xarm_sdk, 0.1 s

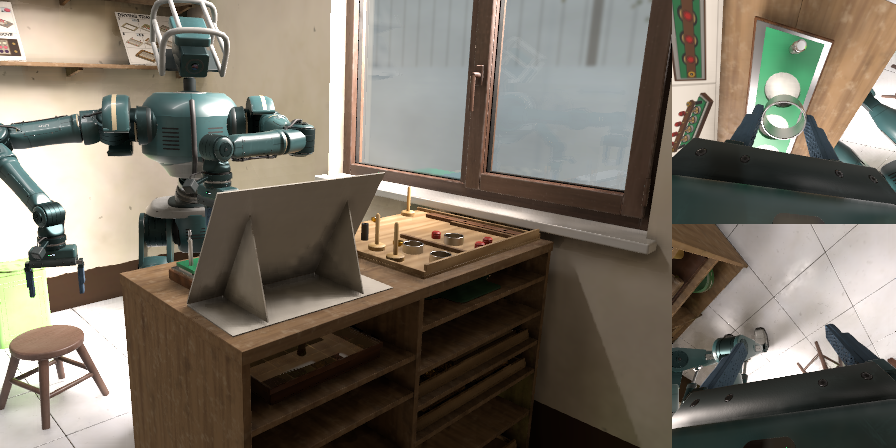R 281 -380 683, 0 0 -100, 0 -100 0, 110. L 542 29 881, -1 0 -100, -89 -46 1, 56. Base. Camera 1867 -84 1244, -93 28 -25, 29 96 2
right.set_servo_cartesian([281.1, -380.5, 683.4, 180.0, 0.0, 0.0])
right.set_gripper_position(850)
left.set_servo_cartesian([541.9, 29.3, 880.6, 179.5, 0.3, -62.8])
left.set_gripper_position(432)
base.move(0.0, 0.0, 0.0)

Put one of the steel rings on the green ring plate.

right.set_servo_cartesian([281.1, -380.4, 683.5, 180.0, 0.0, 0.0])
left.set_servo_cartesian([554.4, 16.8, 867.7, 179.8, 0.0, -62.9])
left.set_gripper_position(404)
